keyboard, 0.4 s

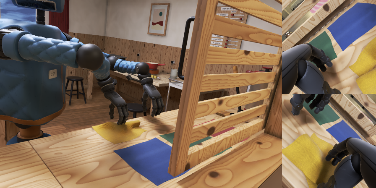R -65 393 986, 0 100 0, 81 -1 -59, 54, tips 17 12 124, 27 82 125, 6 82 125, -16 82 121. L 86 356 1040, 0 100 0, -67 0 74, 53, tips 17 -12 124, 27 -82 125, 6 -82 125, -16 -83 121. Camera 439, 3 25 97, 99 -12 0

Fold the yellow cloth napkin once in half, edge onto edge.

R> a2 f27 s4 l1
